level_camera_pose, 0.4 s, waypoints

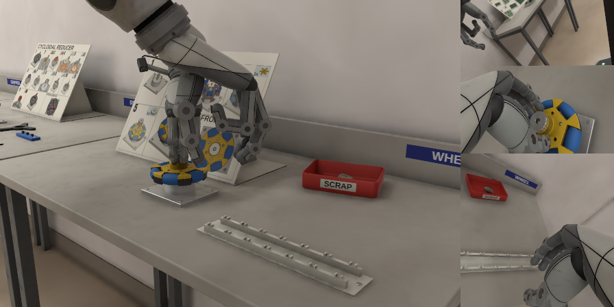R -14 145 541, 0 100 0, 98 0 21, 38, tips 14 23 134, 25 78 136, 7 78 135, -11 44 71. L -101 230 843, -1 100 1, -13 -2 99, 37, tips 14 -24 134, 25 -77 135, 7 -77 136, -11 -43 71. Camera 1114, 0 26 96, 100 0 0
R497536385500600500598500521038t500500500i500500500m500500500r500500500 L475557461499600501487498599037t500500500i500500500m500500500r500500500

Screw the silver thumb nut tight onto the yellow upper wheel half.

R497536385500600500598500521039t500499500 L475557460499600500442499582037r500500501
